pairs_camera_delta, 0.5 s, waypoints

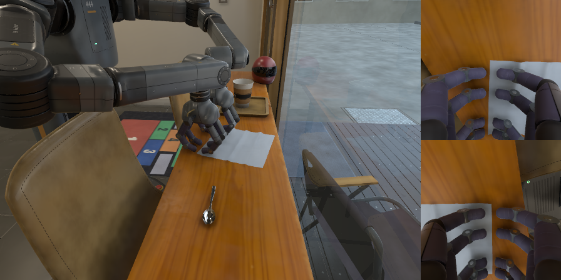R -28 32 848, 2 87 49, -92 -17 34, 18, tips 22 -18 156, 22 19 156, -22 19 156, -22 -18 156. L 25 -27 953, 1 87 49, 92 18 -34, 17, tips 22 18 155, 22 -18 156, -22 -18 156, -22 18 156. Camera 436, -2 -87 -49

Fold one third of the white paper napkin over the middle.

R: position x=+0 y=+2 z=+1 rotation rx=+0.0 ry=+0.0 rz=+0.1 grip=-13 thumb thumb_x=+0 thumb_y=+7 thumb_z=+0 index index_x=+0 index_y=-8 index_z=+0 middle middle_x=+0 middle_y=-8 middle_z=+0 ring ring_x=+0 ring_y=+8 ring_z=+0 | L: position x=+1 y=+2 z=+1 rotation rx=+0.0 ry=+0.0 rz=+0.1 grip=-11 thumb thumb_x=+0 thumb_y=-6 thumb_z=+1 index index_x=+0 index_y=+6 index_z=+1 middle middle_x=+0 middle_y=+8 middle_z=+1 ring ring_x=+0 ring_y=-7 ring_z=+1
